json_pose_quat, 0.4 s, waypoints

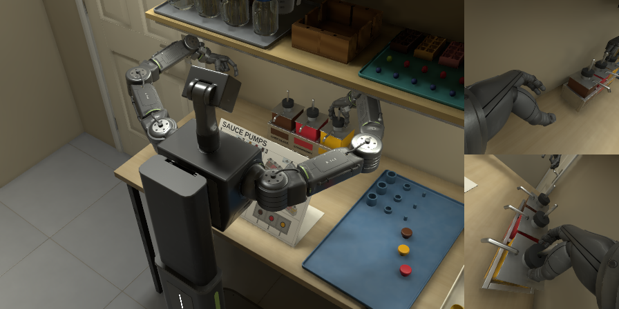R 625 -117 194, 0 0 -100, 30 95 0, 54, tips 12 6 104, 20 72 105, 5 72 105, -8 34 56, -18 33 50. L 580 359 244, -16 -62 -77, -97 25 0, 49, tips 13 -8 104, 20 -70 106, 5 -70 106, -8 -34 55, -18 -33 50. Base. Camera -767 -805 1391, 56 50 -66, 62 -78 -6
{"right": {"position": [0.625, -0.117, 0.194], "rotation": [0.002, -0.151, -0.988, 0.001], "gripper": 0.054, "thumb": [0.012, 0.006, 0.104], "index": [0.020, 0.072, 0.105], "middle": [0.005, 0.072, 0.105], "ring": [-0.008, 0.034, 0.056], "little": [-0.018, 0.033, 0.050]}, "left": {"position": [0.580, 0.359, 0.244], "rotation": [0.270, 0.573, -0.745, 0.211], "gripper": 0.049, "thumb": [0.013, -0.008, 0.104], "index": [0.020, -0.070, 0.106], "middle": [0.005, -0.070, 0.106], "ring": [-0.008, -0.034, 0.055], "little": [-0.018, -0.033, 0.050]}, "base": [0.000, 0.000, 0.000]}

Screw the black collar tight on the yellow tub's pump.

{"right": {"rotation": [0.002, -0.152, -0.988, 0.001], "gripper": 0.050, "thumb": [0.012, 0.009, 0.104], "index": [0.020, 0.069, 0.105], "middle": [0.005, 0.069, 0.105], "little": [-0.018, 0.033, 0.049]}, "left": {"position": [0.580, 0.359, 0.243], "rotation": [0.270, 0.573, -0.745, 0.210], "thumb": [0.013, -0.008, 0.105], "middle": [0.005, -0.070, 0.105], "little": [-0.018, -0.032, 0.050]}}
